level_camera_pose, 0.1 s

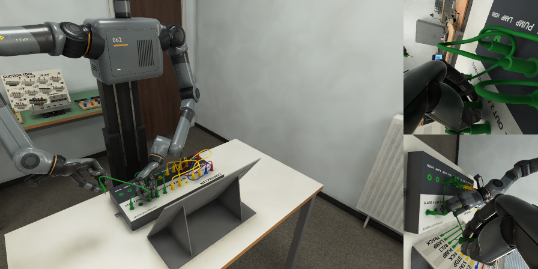R -330 538 639, 71 67 -21, 28 1 96, 5, tips 17 35 123, 24 57 125, 6 56 125, -14 43 56. L -204 690 762, 28 81 -51, 79 10 60, 13, tips 17 -33 123, 25 -61 124, 6 -63 124, -13 -41 63. Base. Camera 763, 1 46 89, 100 -2 0
R417634410571567479528501596005t500500500i500500500m500500500r500500500 L449672440528581449579510560013t500500500i500500500m500500500r500500500 B500500500

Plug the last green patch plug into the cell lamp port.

R417634410571567479528501596000t501509497i500496499m500494497 L449673440529581449579510560028t501508501i501492500m500496500r500501507
